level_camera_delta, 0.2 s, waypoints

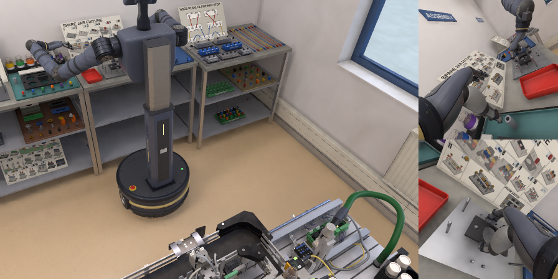R -555 1199 2121, -6 100 -3, -53 -1 85, 52, tips 16 13 125, 24 80 126, 7 80 125, -10 43 56, -22 42 51. L -852 1104 2038, 33 86 38, -56 50 -66, 96, tips 15 12 123, 21 -106 124, 4 -106 125, -13 -107 122, -28 -104 102. Base. Camera 1247, 5 65 76, 100 -8 0

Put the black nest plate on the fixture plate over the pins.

R501501501498500502485t501534492i498482497m499483496r500500500l501499501 L500500500 B500500500
